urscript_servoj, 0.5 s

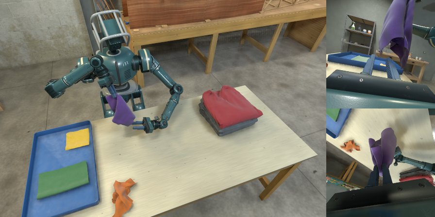R joints 103 29 -61 109 -86 101 -164, 413 -48 1197, 35 26 -90, -88 43 -21, 11. L joints 43 38 -70 82 1 56 -124, 462 30 951, 4 -95 31, -100 -4 0, 32. Torso joints 388. Base. Camera 1326 -28 1938, -68 20 -70, 29 96 0
servoj([1.8030, 0.5057, -1.0723, 1.9037, -1.4932, 1.7575, -2.8571]) # right
rq_move(230) # right
servoj([0.7459, 0.6656, -1.2185, 1.4229, 0.0112, 0.9832, -2.1641]) # left
rq_move(182) # left
set_torso([0.388])
set_base([0.000, 0.000, 0.0000])

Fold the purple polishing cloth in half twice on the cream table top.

servoj([1.8035, 0.5046, -1.0725, 1.9030, -1.4930, 1.7579, -2.8564]) # right
rq_move(239) # right
servoj([0.7612, 0.6140, -1.2158, 1.4478, -0.0043, 0.9047, -2.1520]) # left
